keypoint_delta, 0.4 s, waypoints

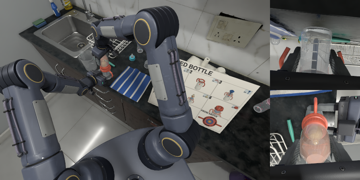R -187 554 537, -20 97 13, -56 0 -83, 60. L -184 666 537, 49 37 79, -85 0 53, 56. Base. Head -23 59. Camera 716, 0 86 51, 100 0 0

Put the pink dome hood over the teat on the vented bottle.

R501503500497500496502500503 L500500500508500495491500505 B500500500 E501500
